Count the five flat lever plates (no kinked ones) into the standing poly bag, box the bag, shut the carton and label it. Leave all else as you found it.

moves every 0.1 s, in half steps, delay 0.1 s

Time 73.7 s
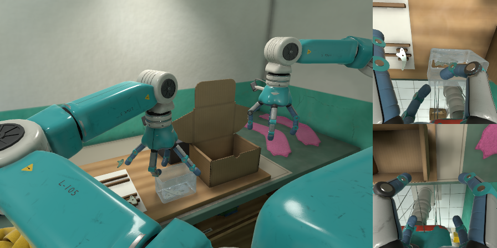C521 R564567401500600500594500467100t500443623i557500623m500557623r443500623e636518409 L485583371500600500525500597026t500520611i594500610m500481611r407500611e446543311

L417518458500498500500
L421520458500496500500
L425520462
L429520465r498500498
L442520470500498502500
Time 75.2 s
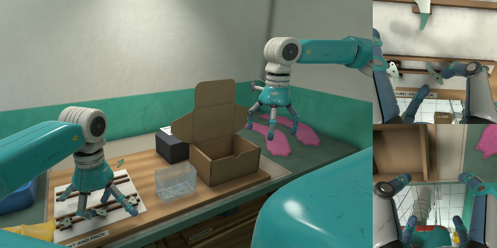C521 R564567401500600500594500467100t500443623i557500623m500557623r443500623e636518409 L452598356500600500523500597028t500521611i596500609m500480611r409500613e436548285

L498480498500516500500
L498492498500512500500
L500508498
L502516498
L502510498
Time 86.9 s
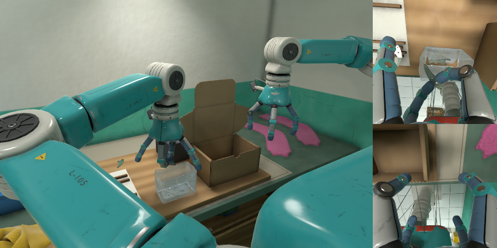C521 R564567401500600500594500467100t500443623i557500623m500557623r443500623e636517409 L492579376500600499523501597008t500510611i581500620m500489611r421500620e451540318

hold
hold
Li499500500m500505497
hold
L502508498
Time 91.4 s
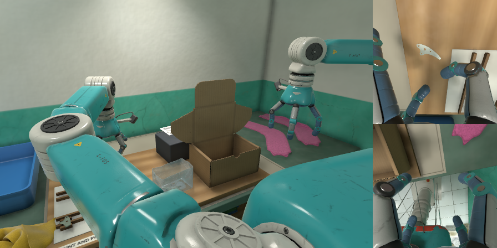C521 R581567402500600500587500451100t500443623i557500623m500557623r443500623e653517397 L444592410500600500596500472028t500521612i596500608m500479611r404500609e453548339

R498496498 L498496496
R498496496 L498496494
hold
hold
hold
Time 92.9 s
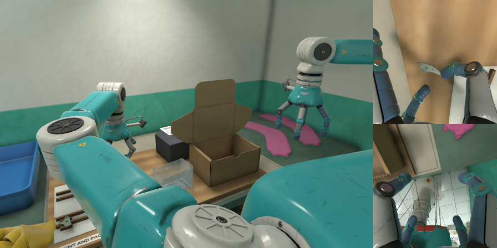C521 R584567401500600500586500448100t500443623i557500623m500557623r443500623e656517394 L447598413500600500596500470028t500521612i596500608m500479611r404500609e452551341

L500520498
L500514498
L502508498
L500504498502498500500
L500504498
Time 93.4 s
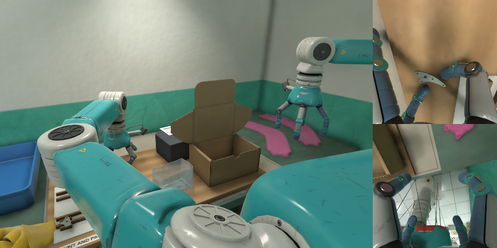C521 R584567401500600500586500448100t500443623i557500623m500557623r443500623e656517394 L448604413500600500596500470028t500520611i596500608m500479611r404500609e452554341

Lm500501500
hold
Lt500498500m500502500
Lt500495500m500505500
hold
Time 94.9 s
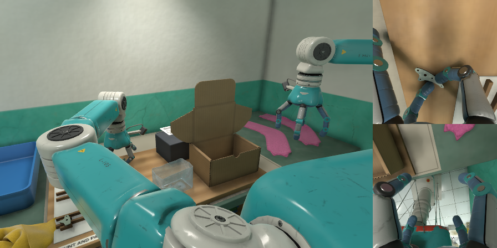C521 R584567401500600500586500448100t500443623i557500623m500557623r443500623e656517394 L448604413500600501596500471007t500510611i596500608m500490611r404500608e452554340

Lt500498498i495500504m500505497r504500503
L500500498m500504497r506500505
L500488498i495500504m500505498
L502476498500502500500i495500504
L504466494500506500500i495500504r505500504
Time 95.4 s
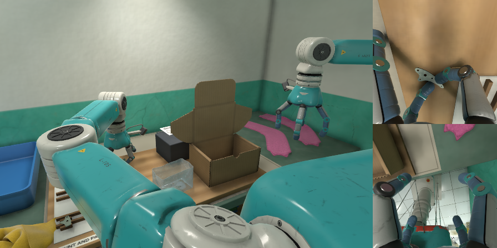C521 R584567401500600500586500448100t500443623i557500623m500557623r443500623e656517394 L448603413500600500596500471007t500510610i591500613m500490610r407500612e452553340

L509462487500512500500t500497498i494500504r505500504
L518462477500524500500i494500504r505500504
L527460464500538500500i494500504r505500503
L537456453500550498500i495500503r502500501
L546452446500558498500
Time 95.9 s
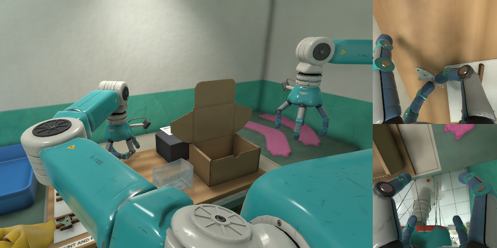C521 R584567401500600500586500448100t500443623i557500623m500557623r443500623e656517394 L452593407500600500586500449006t500510610i583500618m500490611r415500617e446548334

L556452446500564500500r503500502
L564458447500566500500
L568466447500564500500i498500501r504500502
L572476444498564500500
L576482446498564498500
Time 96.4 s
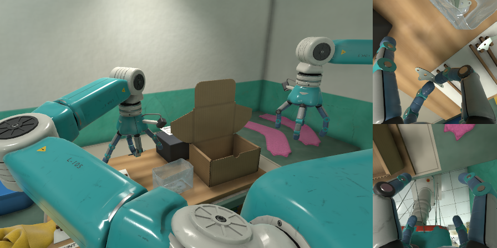C521 R584567401500600500586500448100t500443623i557500623m500557623r443500623e656517394 L467583393500600501547501412006t500510610i580500620m500490611r418500619e442544327

L579484452500564498500r502500501
L577488456500560500500
L573490460498554500500
L564492467498544500500
L550494474500534500500
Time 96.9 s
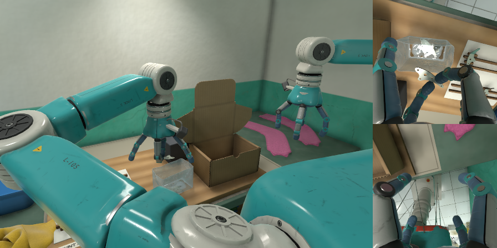C521 R584567401500600500586500448100t500443623i557500623m500557623r443500623e656517394 L488580381500600500490500401006t500510610i579500620m500490611r420500620e442544327

L527494484500518498500
hold
L502498498
hold
L500498500500498500500
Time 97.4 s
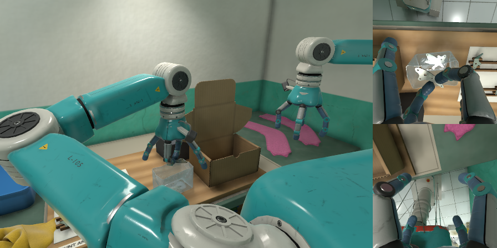C521 R584567401500600500586500448100t500443623i557500623m500557623r443500623e656517394 L495580377500600500474500403006t500510610i579500620m500490611r420500620e444544329

L495508512500486500500
L490522523500476500500
L491536517500482500500
L496542506
L498538500
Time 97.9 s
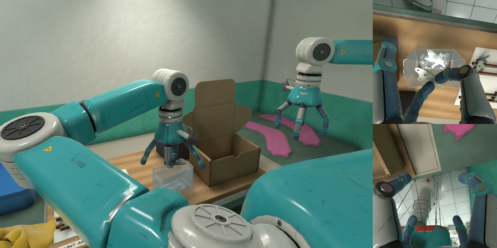C521 R584567401500600500586500448100t500443623i557500623m500557623r443500623e656517394 L493585381500600500486500401006t500510610i579500620m500490611r420500620e444546330

L500530498
L502516498
hold
hold
L500478498m500505497
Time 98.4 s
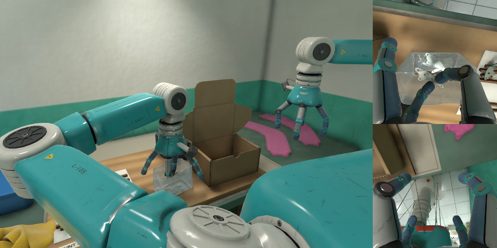C521 R584567401500600500586500448100t500443623i557500623m500557623r443500623e656517394 L493592381500600500486500401006t500510610i579500620m500490611r420500620e443550330

L500460496t500500499i504500497m500501498r496500498
L499452492500498500500t500507501i511500493m500494500r489500493
L495454490500492500500t500511501i514500491m500489500r487500492
L487466489500470500500t500510501m500488501r489500492e493476486
L481480485500446500500i508500494m500493501r492500494e490478479
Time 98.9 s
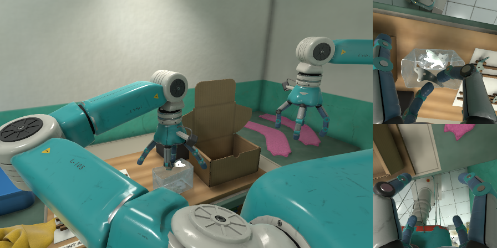C521 R584567401500600500586500448100t500443623i557500623m500557623r443500623e656517394 L493583380500600500489500401017t500516611i588500615m500486610r412500615e443545329

L477486482500436500500
L479488482500434500500
L487492489500434500500r499500499
L500494494500434500500
L506496498500434500500
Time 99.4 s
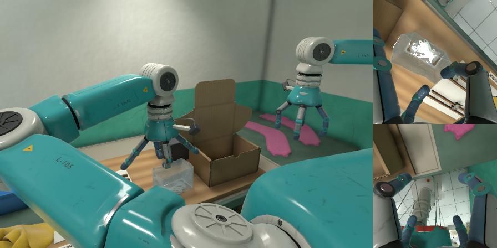C521 R584567401500600500586500448100t500443623i557500623m500557623r443500623e656517394 L487580376500600500545500411029t500521611i596500609m500479611r404500609e440541323

L508496499500434500500
L510498501500434500500
L514498503500434500500
L514498503500434500500
L514498503500438500500e507490508
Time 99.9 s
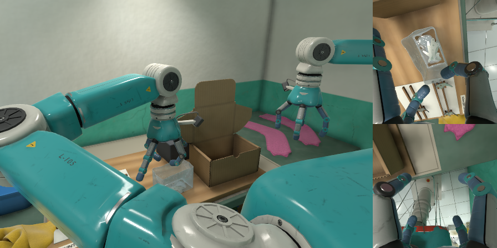C521 R584567401500600500586500448100t500443623i557500623m500557623r443500623e656517394 L490580377500600500589500455029t500521611i596500609m500479611r404500609e441540325

L510498501500462500500e504490504
hold
L500496498
hold
hold
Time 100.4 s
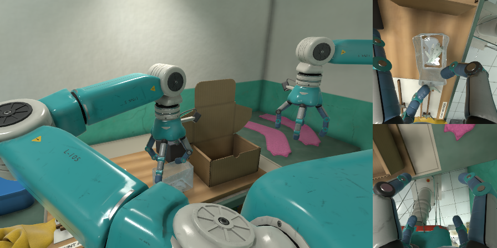C521 R584567401500600500586500448100t500443623i557500623m500557623r443500623e656518394 L492580377500600500599500483029t500521611i596500609m500479611r404500609e442539326

Lt500506505i497500502m500494505r503500503
Lt500522513i490500508m500478513r510500508
Lt500535513i483500511m500465513r518500512
Lt500539506i481500511m500460507r520500512
Lt500530500m500471501
Lt500518497m500481497
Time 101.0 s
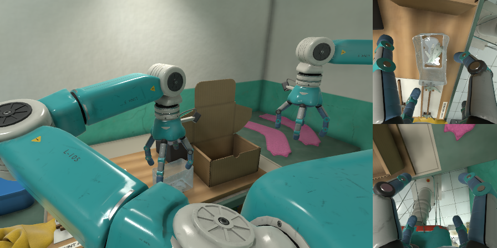C521 R584567401500600500586500448100t500443623i557500623m500557623r443500623e656518394 L492580377500600500599500483096t500555626i581500620m500446626r419500620e442539326

hold
Li498500501
L502500500t500496500i495500500m500503499r505500500
L506514506500498500500t500487500i487500500m500512500r513500500
L509528513t500487500i488500500m500512500
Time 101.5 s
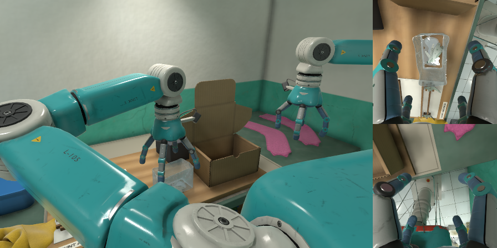C521 R584567401500600500586500448100t500443623i557500623m500557623r443500623e656518394 L492581377500600500599500483126t500572623i572500623m500429623r428500623e442539326

L507534512t500490500i489500500m500511500r511500500
L502536504t500494500i488500500m500511500r511500500
L502532500t500496500i488500500m500512500r511500500
L502526500t500496500i489500500m500511500r511500500
L500512500t500495500i488500500m500512500r511500500
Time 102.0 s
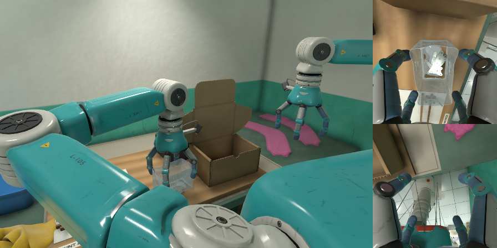C521 R584567401500600500586500448100t500443623i557500623m500557623r443500623e656518394 L493591380500600500599500484092t500555623i551500623m500450623r448500623e443545328

L500502498t500493500i488500500m500512500r511500500
Lt500491500i488500500m500512500r512500500
Lt500491500i488500500m500512500r512500500
Lt500491500i488500500m500512500r512500500
Lt500488500i487500500m500513500r513500500
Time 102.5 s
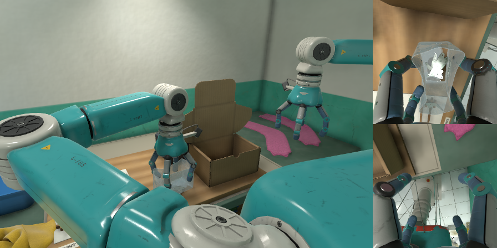C521 R584567401500600500586500448100t500443623i557500623m500557623r443500623e656518394 L493592380500600500599500484067t500545623i536500623m500465623r463500624e443545328

Lt500488500i487500500m500513500r513500500
Lt500488500i487500500m500513500r513500500
Lt500487499m500507499r513500499
Lt500487500i493500499m500507499r507500499
Lt500488500r505500499
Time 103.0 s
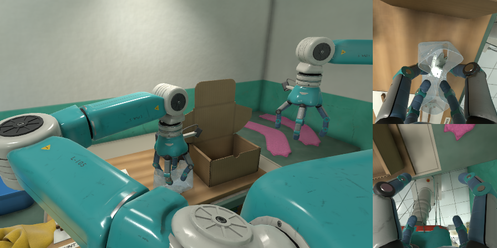C521 R584567401500600500586500448100t500443623i557500623m500557623r443500623e656518394 L493592380500600500599500484032t500527623i518500624m500482624r481500624e443545328

Lt500499499i495500498m500505498r505500498
Lt500497498i488500496m500511496r512500496
Lt500494496i484500493m500515493r516500493
Lt500492497i486500494m500513494r514500494
hold
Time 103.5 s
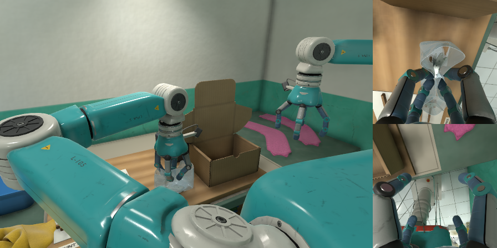C521 R584567401500600500586500448100t500443623i557500623m500557623r443500623e656518394 L493592380500600500599500484012t500516621i507500620m500491621r491500621e443545328

hold
Lm500511495r512500494
Lt500497499i492500496
hold
Rt500503500i499500500m500498500r502500500
